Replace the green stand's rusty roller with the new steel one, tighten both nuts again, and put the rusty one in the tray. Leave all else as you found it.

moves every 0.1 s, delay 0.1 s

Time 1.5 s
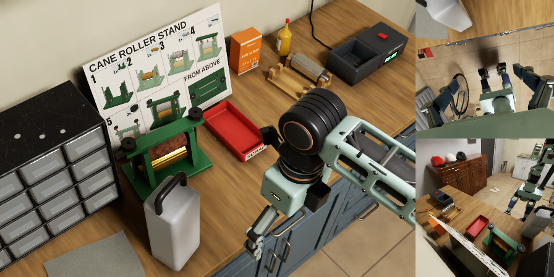C551 R537685349502600497573500569138e600627293

hold
B502499500
B506495500
B512489500
B519483500
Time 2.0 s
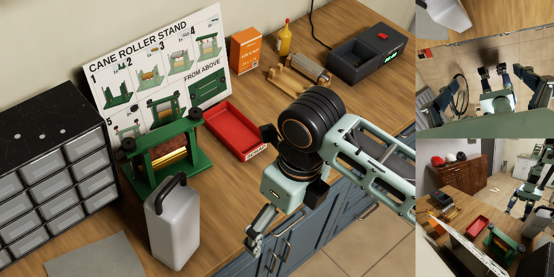C551 R537685352502600498573500569138e600627296

B525479500
B530475500
B534471500
B537468500
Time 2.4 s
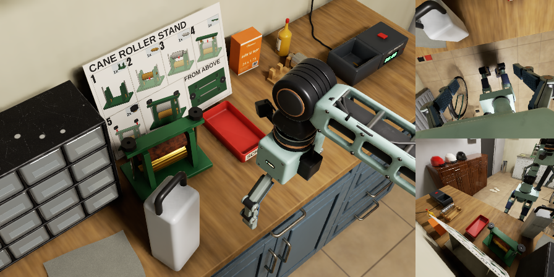C551 R536685371502600498573500568138e599627313

B540465500
B541464500
B542464500
B542464499
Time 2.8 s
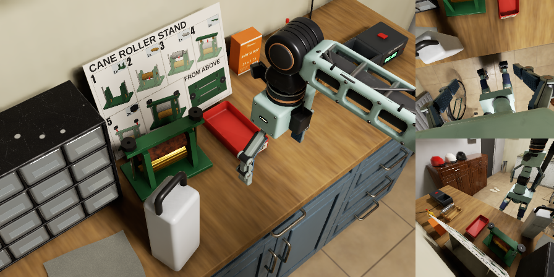C551 R535685392502600498573500568138e598627336

B541465499
B539467500
B536469500
B532472500
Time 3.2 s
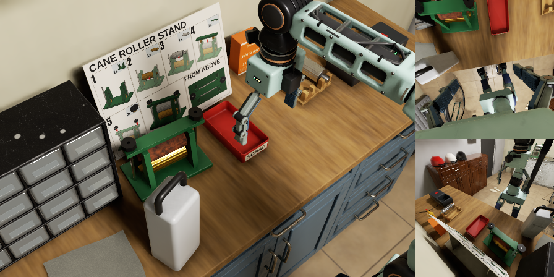C551 R534685418502600497573500568138e597627359

B527476500
B522481500
B517486500
B511491500
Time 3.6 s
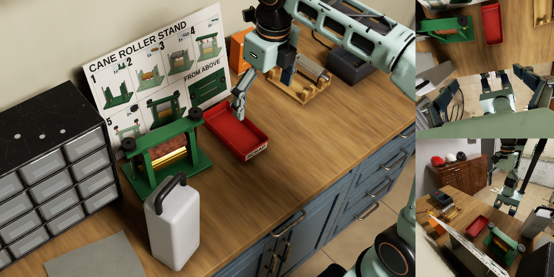C551 R534685429502600497573500568138e597627372

hold
hold
hold
hold
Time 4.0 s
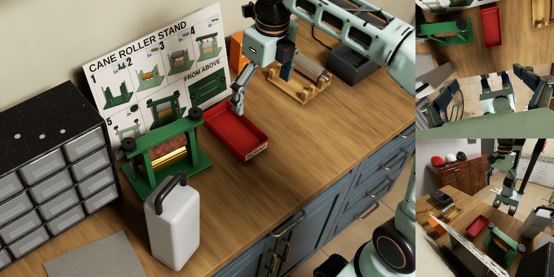C551 R534685430502600498573500568138e597627373

hold
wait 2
Re500496499
R500501500e501492499
Re501490499
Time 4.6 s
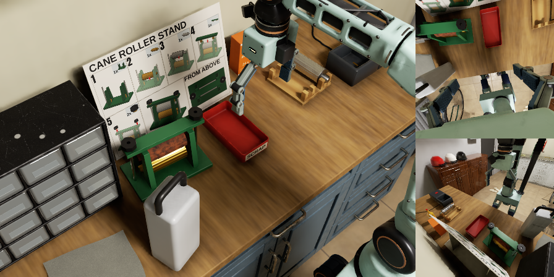C551 R534685430502600498573500568138e597626373

Re501489499
Re501488499
Re501486499
Re501484498
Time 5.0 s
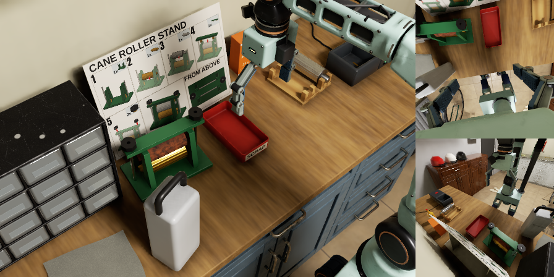C551 R534685430502600497573500568138e597621373

Re501482499
Re501481499
Re500480499
Re500480500
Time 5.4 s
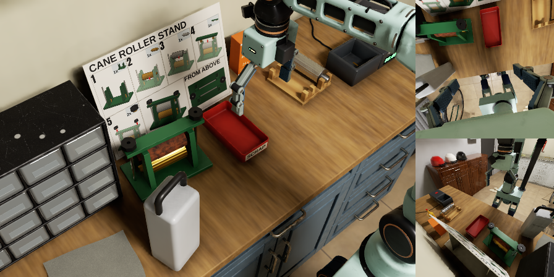C551 R534685430502600497573500568138e597612373

Re500480500
Re499480501
Re499479501
Re499479502
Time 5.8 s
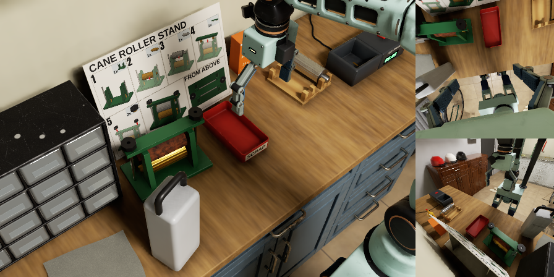C551 R534685430502600497573500568138e597604373

Re499480502
Re499480502
Re498480503
Re498480503
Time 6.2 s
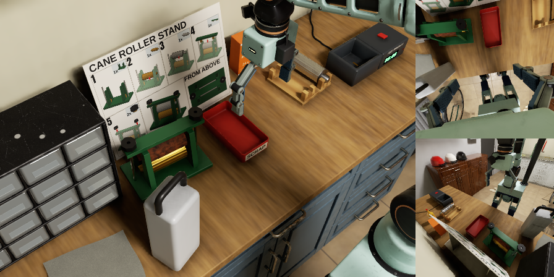C551 R534685430502600497573500568138e596595374

Re497481503
Re497481504
Re497481505
Re497481505
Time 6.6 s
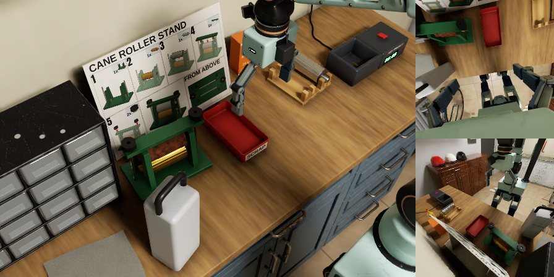C551 R534685430502600497573500568138e595587376

R500499500e497483504
Re498486504
Re498490503
Re498492502
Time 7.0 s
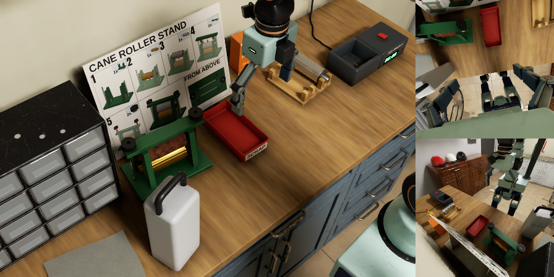C551 R534685430502600497573500568138e594580378

hold
Re500496501
R500499500
hold
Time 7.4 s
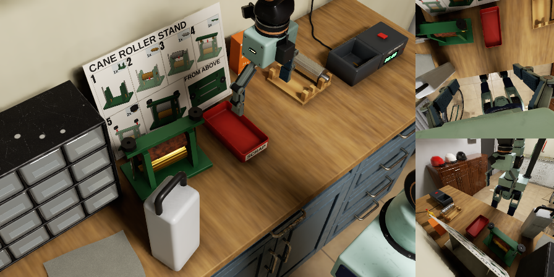C551 R534685430502600498573500568138e593579379

hold
hold
R499500501500503500460
R497501502500506500460
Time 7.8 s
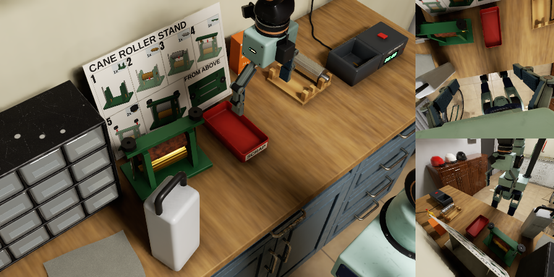C551 R534685430502600497574500567136e593579379

R495503503500508500460
R494504504500511500460
R492504505500515500460
R491505505500517500460
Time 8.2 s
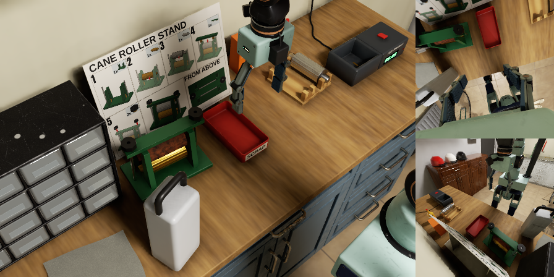C551 R531686431502600497584500554086e591580381

R491506505500518500500
R490506505500519500500
R490506505500518500500
R490505506500518501500
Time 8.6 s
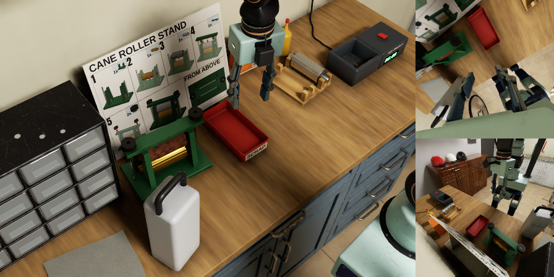C551 R525689434501600496597500525060e587581385

R490505506500518501500
R490505505501518500500
R490506505501518500500
R491507505500519500500
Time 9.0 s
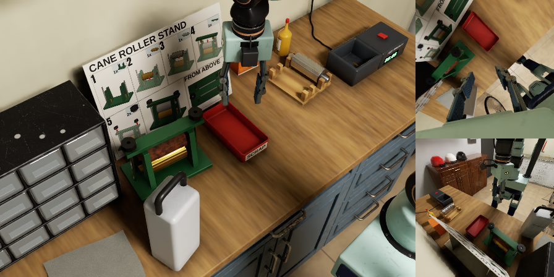C551 R520692436500600497600500498060e583583388

R491506506500518500500
R490506506500518500500
R490506505500518501500
R490507505500519501500
